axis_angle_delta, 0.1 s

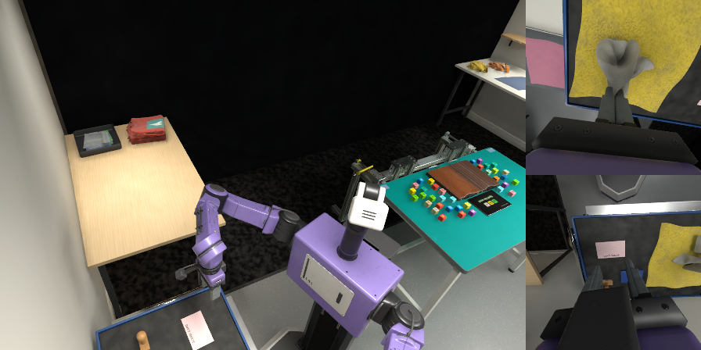R 436 -223 1211, 0 0 -100, 12 99 0, 44. L 603 129 1107, 0 0 -100, -24 -97 0, 6. Base. Camera 787 275 2219, -56 -52 -65, -73 68 8

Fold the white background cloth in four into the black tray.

right position: 0.0 0.0 0.0
left position: 0.0 0.0 0.0; rotation: 0.05 0.83 -0.56 0.1; gripper: 0.0
base: 0.0 0.0 0.0
